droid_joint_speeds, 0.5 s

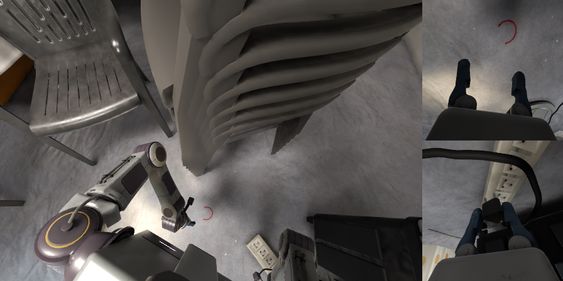R joints 46 6 -12 98 13 55 102, 21 -387 136, 6 -34 -94, 100 7 4, 30. L joints 58 13 36 114 25 56 150, 100 99 185, 10 -14 -99, -36 -93 10, 72. Torso joints 8. Base. Camera 210 25 1025, 32 16 -93, 44 -90 0

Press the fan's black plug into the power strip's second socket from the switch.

[-0.21, -0.22, -0.39, -0.19, -0.08, 0.15, -0.25, 1.00, 0.00, 0.00, 0.00, 0.00, 0.01, 0.00, 0.00, 0.00, 0.000, 0.000, 0.000, 0.000]
